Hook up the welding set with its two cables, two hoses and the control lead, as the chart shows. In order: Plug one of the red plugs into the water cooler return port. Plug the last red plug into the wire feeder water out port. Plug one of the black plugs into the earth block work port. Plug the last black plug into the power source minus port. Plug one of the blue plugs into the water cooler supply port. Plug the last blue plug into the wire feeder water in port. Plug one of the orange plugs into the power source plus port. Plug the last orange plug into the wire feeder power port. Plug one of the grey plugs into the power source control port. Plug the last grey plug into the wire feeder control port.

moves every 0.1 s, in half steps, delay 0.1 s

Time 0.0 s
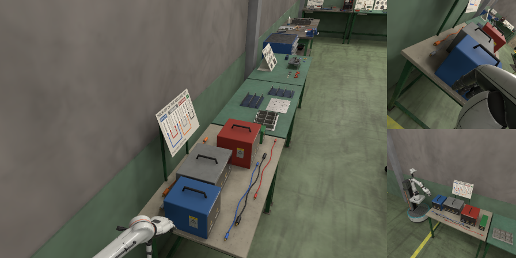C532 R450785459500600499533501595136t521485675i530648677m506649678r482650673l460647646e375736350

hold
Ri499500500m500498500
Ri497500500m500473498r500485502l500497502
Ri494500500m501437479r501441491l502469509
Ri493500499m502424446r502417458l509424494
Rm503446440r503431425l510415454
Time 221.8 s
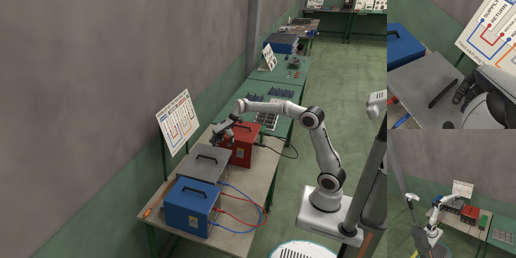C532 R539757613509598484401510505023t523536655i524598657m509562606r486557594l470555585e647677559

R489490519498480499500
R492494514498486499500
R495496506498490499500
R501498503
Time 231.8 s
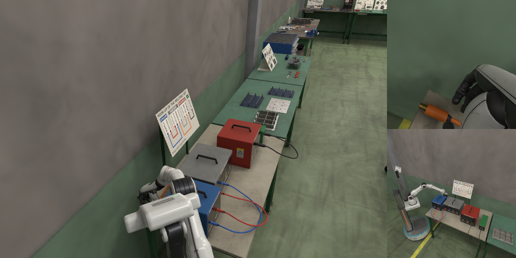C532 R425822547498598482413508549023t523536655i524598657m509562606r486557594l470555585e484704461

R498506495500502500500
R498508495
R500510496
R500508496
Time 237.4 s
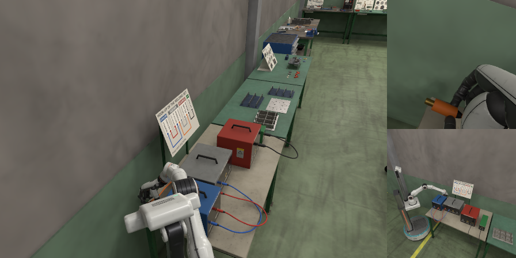C532 R424817545490594468413507549006t524547654i525585656m509564589r485561580l469559572e486708464

R502464496486500511500
R500460496483500514500
R502454496480502515500
R502448496477502518500
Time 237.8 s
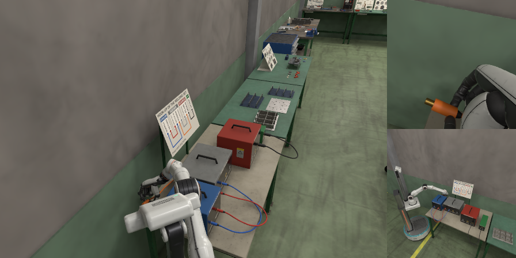C532 R424810545482590459413505550006t524547654i525585656m509564589r485561580l469559572e488710466

R501442494473502521500
R501436494472502523500
R500422491471504520500
R498406486470504519500
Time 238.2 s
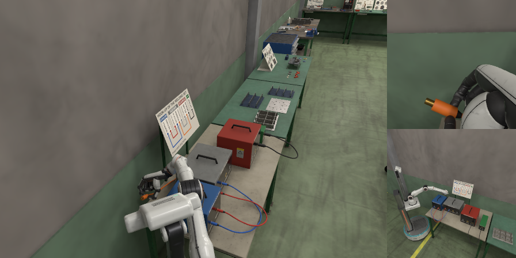C532 R423797543469577445414501551006t524547654i525584656m509564589r485561580l469559572e491714469

R498400484471504520500
R498400484471506522500
R497400483471506522500
R495400482471504520500
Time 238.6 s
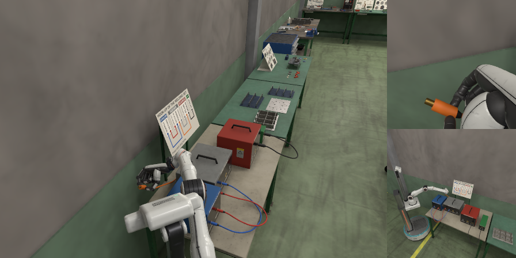C532 R422775540456559432416499554006t524547654i525584655m509564589r485561580l469559572e494713469

R497398483475508517500
R497398483477512516500
R498398479481514513500
R497402481484514512500
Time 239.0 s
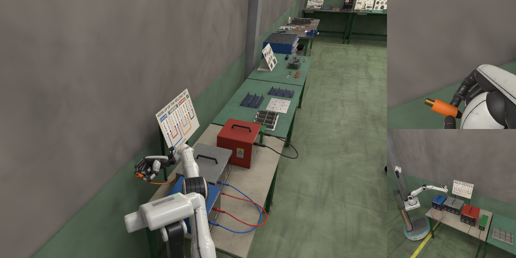C532 R420752536444539427420499560006t524547654i525584655m509564589r485561580l469559572e496707465

R498398484484516512500
R499398487484516511500
R502396490486516511500
R504398495487518510500
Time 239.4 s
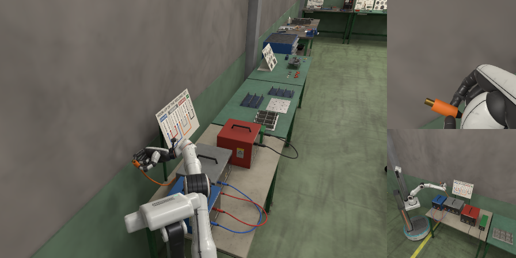C532 R419730534433525430428500569006t524547654i525584655m509564589r485561580l469559572e498695456

R506396501489522504500
R509396504492526499500
R510396507493526497500
R511398509494528495500
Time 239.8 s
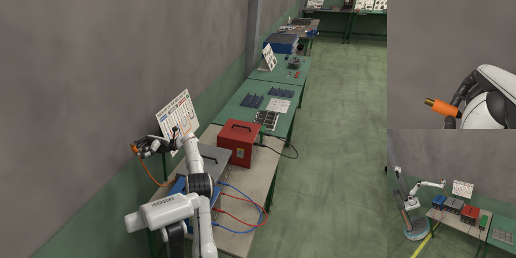C532 R420708535422517440440504580006t524547654i525584655m509564589r485561580l469559572e501684445

R512398512495528496500
R513396515495528496500
R515400520494528495500
R517400525495530498500
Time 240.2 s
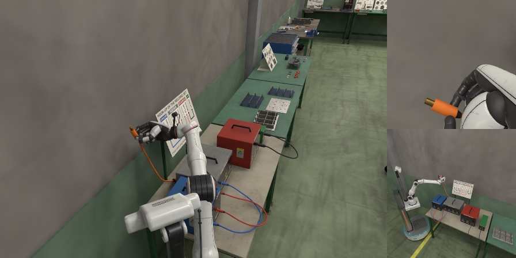C532 R422686539412517456457510590006t524547654i525585655m509564589r485561580l469559572e502677434

R522406534496530498500
R528412541499532497500
R531424553501534498500
R535432559504536502500
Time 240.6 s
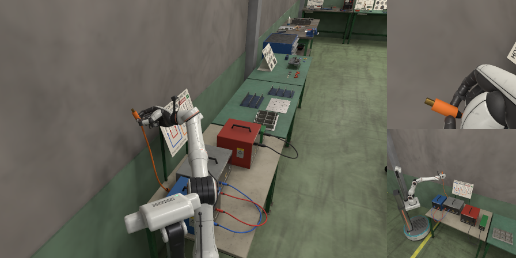C532 R426666548405518475478514596006t524547654i525584655m509564589r485561580l469559572e503675429

R536436562505538502500
R533432550506538501500
R517420512505538502500
R499412473507538503500
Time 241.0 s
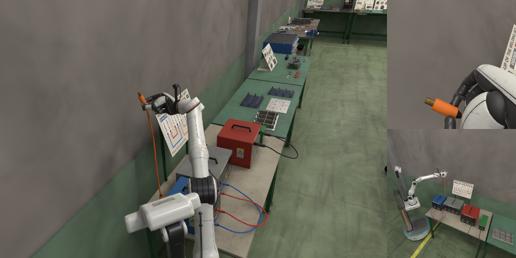C532 R433652562402518501503511599006t524547654i525585655m509564589r485561580l469559572e503675430

R487412441509536504500
R482422428510536502500
R486428433510534502500
R494428440510530502500
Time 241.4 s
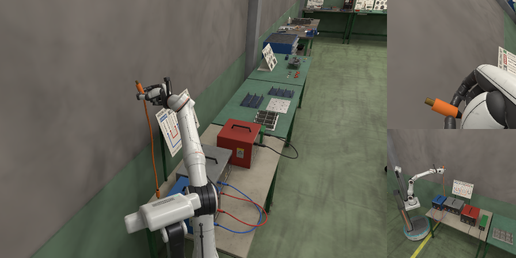C532 R431635554405514527528507596006t524547654i525585655m509564589r485561580l469559572e502669411

R506426452506526505500
R517422462507526510500
R528420471508526512500
R537416477509528515500
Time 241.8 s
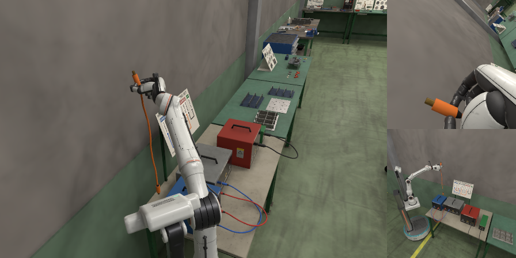C532 R432618545412507547547503588006t524547654i525585655m509564589r485561580l469559572e503667399

R544416485510528517500
R544424494508526517500
R542434499507524514500
R537442501508520512500
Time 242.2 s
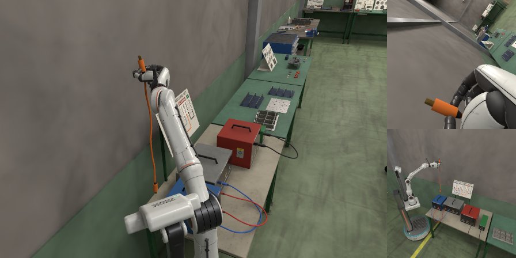C532 R441600542423494563563504577006t524547654i525584655m509564589r485561580l469559572e503667398

R532450501506518511500
R528462501505514509500
R520470500504512506500
R515478500502508505500
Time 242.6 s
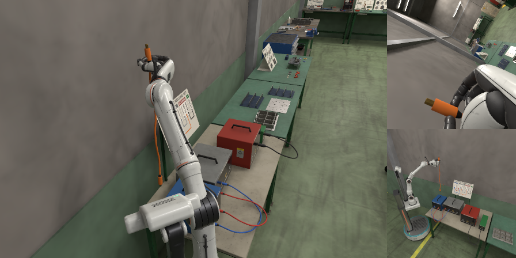C532 R449589543432485572572506569006t524547654i525584655m509564589r485561580l469559572e501667401

R509484500503506503500
hold
hold
hold
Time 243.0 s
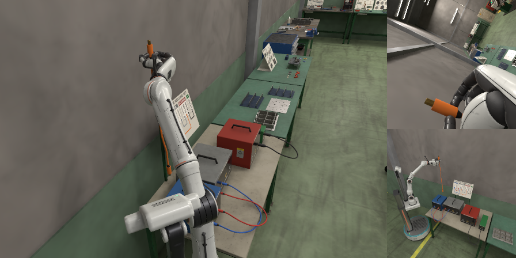C532 R451586543436483575575507566006t524547654i525585655m509564589r485561580l469559572e500668403

Rt504520491r500501499
B499498501
B494493503
B488486505
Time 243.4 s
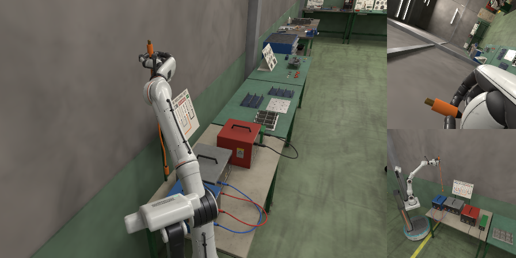C532 R451586543436482575575507566006t525546654i525584655m509564589r486561580l469559572e501668403

B482479507
B476472510
B471465513
B466459515
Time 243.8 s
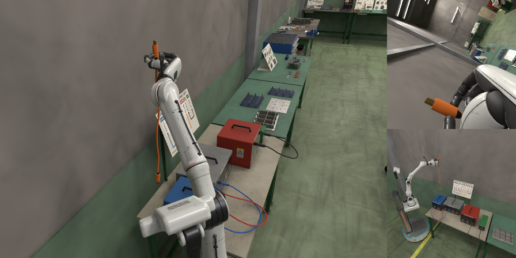C532 R458586540435482573574507567006t525546654i525584655m509564589r486561579l469559572e511667400

R507498499 B462455516
B459452517
B458449518
B457447519
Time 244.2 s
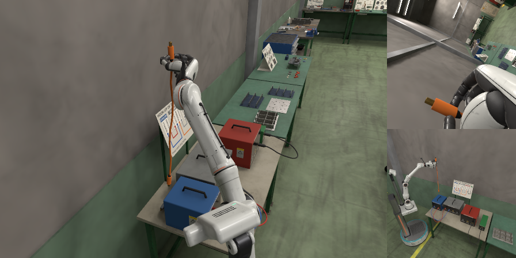C532 R475586532431482570570507571006t525546654i525584655m509564589r486561579l469559572e535667396

B457447520
B457448519
B458449518
B460453517
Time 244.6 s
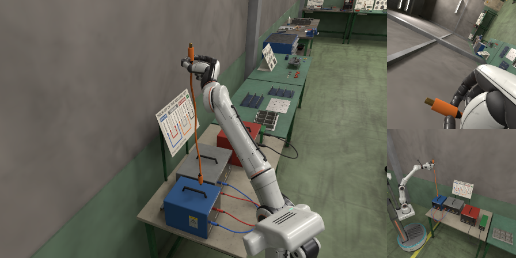C532 R496586525427482566566507575006t525546654i525584655m509564589r486561579l469559572e563667392

B463456517
B467460515
B472466512
B477473510
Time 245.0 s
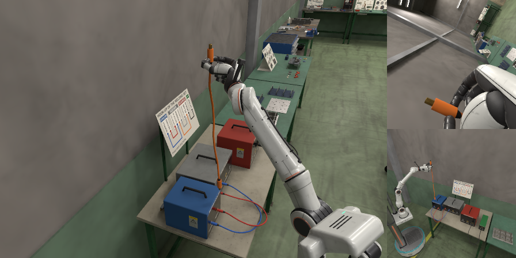C532 R514586519424482562562507578006t525546654i525584655m509564589r486561579l469559572e587667390

B483480507
B489487505
hold
B499497501
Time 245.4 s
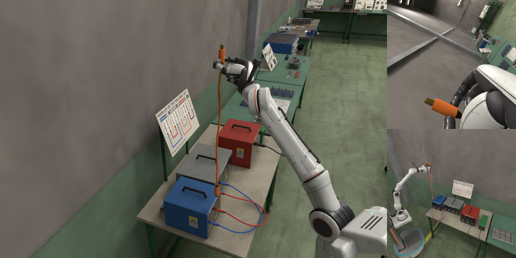C532 R523586517422482560560507579006t525546654i525584655m509564589r486561579l469559572e599667390

B500494502
B499489505
B498483507
B498478509
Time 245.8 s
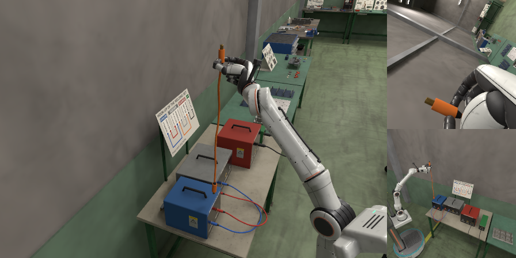C532 R523586518422482560560507580006t525546654i525584655m509564589r486561579l469559572e601667391

B498474511
B498469513
B497464515
B497460517
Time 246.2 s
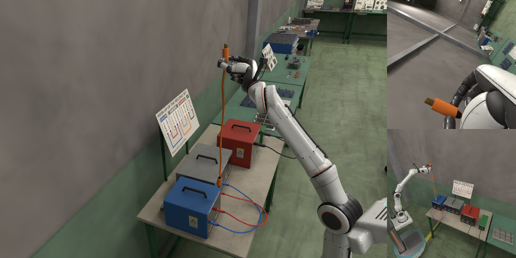C532 R527586521420482557557507582006t525546654i525584655m509564589r486561579l469559572e609667397

B496456518
B496452520
B496448521
B496444523
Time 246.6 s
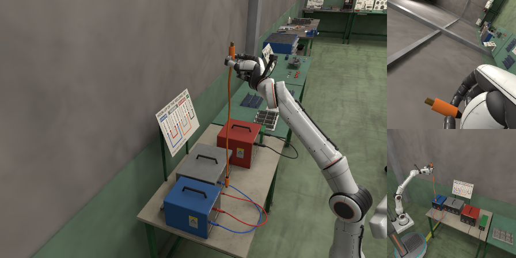C532 R534586528417482553553507585006t525546654i525584655m509564589r486561579l469559572e622668408

B496441525
B496438526
B496435527
B496433528
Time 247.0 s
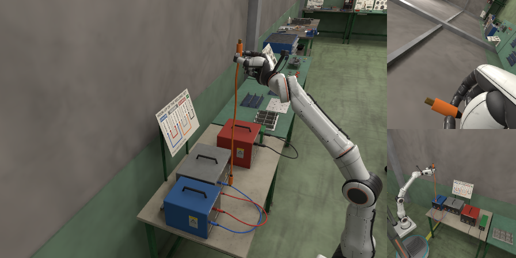C532 R543586537413482547546507588006t525546654i525584655m509564589r486561579l469559572e640667424

B495431529
B495429529
B495428530
B495426531
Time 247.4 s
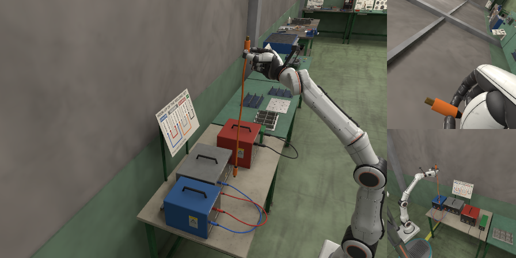C532 R552586548410482539539507592006t525546654i525584655m509564589r486561579l469559572e658667444

B495426531
B496425531
B496425531
B495425531
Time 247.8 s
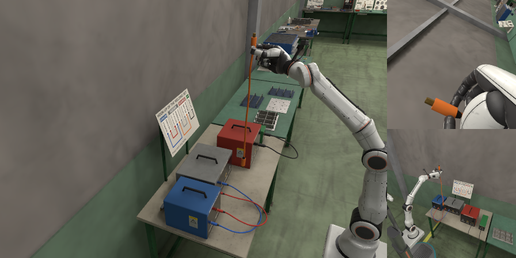C532 R561586562406482530530507595006t525546654i525584655m509564589r486561579l469559572e676667468

B495425532
B495427531
B495428530
B495429529
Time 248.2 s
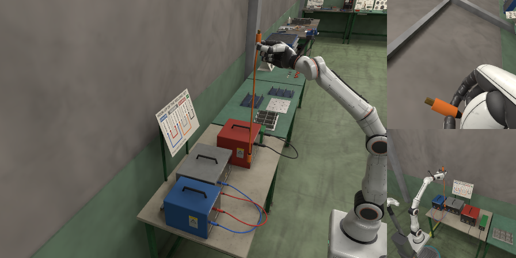C532 R568586575404482521521507598006t525546654i525584655m509564589r486561579l469559572e692667493

B496430529
B496433528
B495437526
B495439526
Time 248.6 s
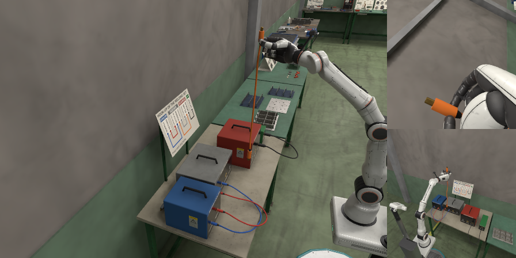C532 R574586590402482513512507599006t525546654i525584655m509564589r486561579l469559572e705667518

B496441525
B497445523
B496449521
B496453519
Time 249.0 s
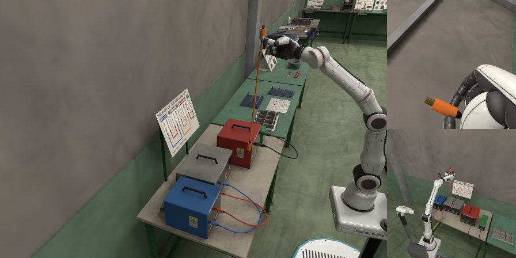C532 R578586601402482506504507600006t525546654i525584655m509564589r486561579l469559572e713667540

B497457518
B497461517
B497466514
B498470512
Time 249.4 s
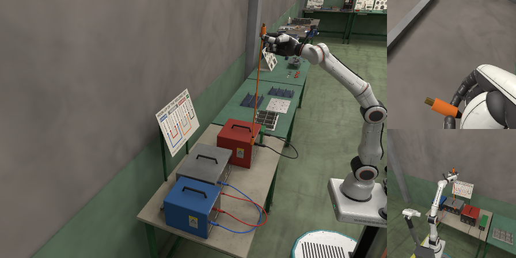C532 R580586610402482500499507600006t525546654i525584655m509564589r486561579l469559572e719667557

B498474511
B498479509
B499485506
B499490504
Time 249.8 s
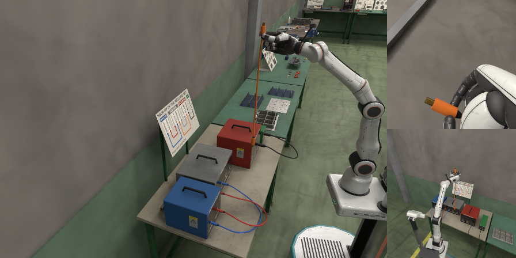C532 R582586616402482497495507600006t525546654i525584655m509564589r486561579l469559572e722667567

B499494503
hold
hold
hold
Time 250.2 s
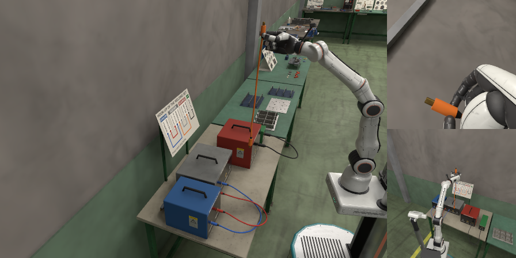C532 R582586617402482496495507600006t525546654i525584655m509564589r486561579l469559572e723667569

hold
hold
hold
hold
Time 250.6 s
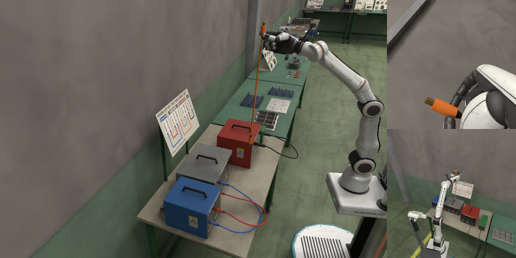C532 R582586617402482496495507600006t525546654i525584655m509564589r486561579l469559572e723667569

hold
hold
hold
hold
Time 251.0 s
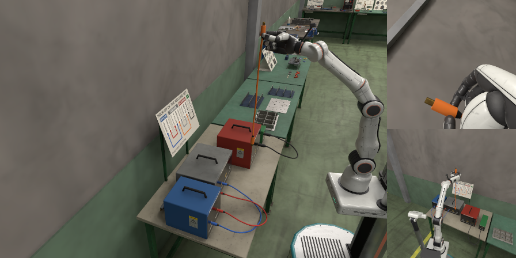C532 R582586617402482496495507600006t525546654i525584655m509564589r486561579l469559572e723667569

hold
hold
hold
R501506503501502498500
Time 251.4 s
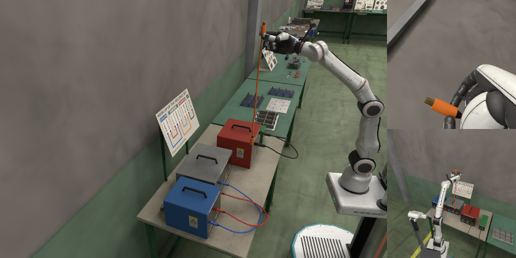C532 R582586617402482496495507600006t525546654i525584655m509564589r486561579l469559572e723667569

R499516506499504497500
R497526507500506496500
R496534509501508494500
R492546514500510491500
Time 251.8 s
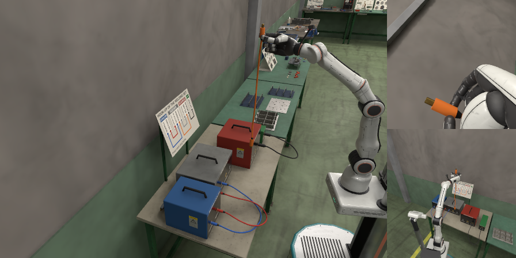C532 R581590618401484499497507600006t525546654i525584655m509564589r486561579l469559572e724667569

R488558517500512491500
R486568518499516488500
R485576519499518487500
R483584523500518485500
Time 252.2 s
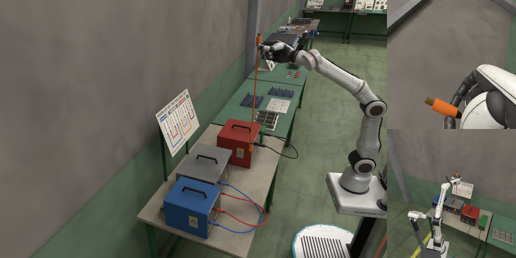C532 R579602622401491508507507600006t525546654i525584655m509564589r486561579l469559572e725667568

R480590526501520483500
R480594526499522482500
R480596526499522482500
R482596525499522482500
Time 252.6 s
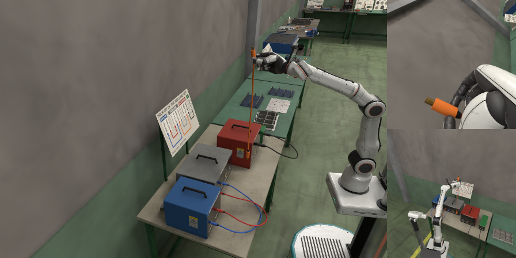C532 R575622628403503522522504597006t525546654i525584655m509564589r486561579l469559572e723667568

R486596522498520484500
R495598515499518487500
R512596508501516487500
R539582487502514490500
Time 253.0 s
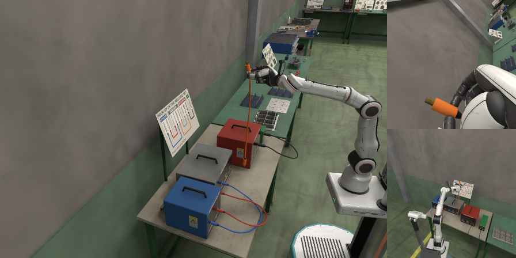C532 R572645633408514536536501593006t525546654i526584655m509564589r486561579l469559572e719668568

R564568469502512490500
R574560461503516493500
R574560461506522492500
R569566463506524492500
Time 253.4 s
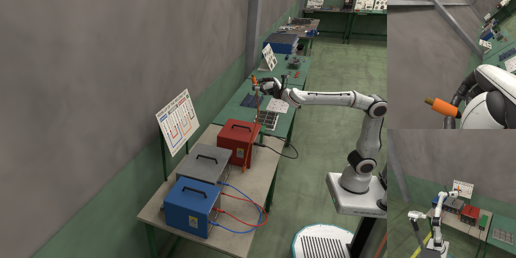C532 R584661628413517546546496589006t525546654i526584655m509564589r486561579l469559572e728667567

R570566466503524493500
R568568469503524493500
R567572473501522492500
R564578480499520493500
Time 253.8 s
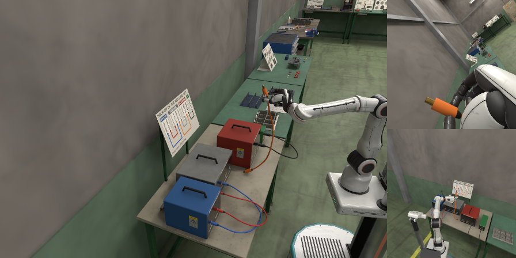C532 R599675621423519561560489579006t525546654i526584655m509564589r486561579l469559572e733667566

R563582487494520493500
R558584493494518493500
R554586502494518493500
R548590515493516490500
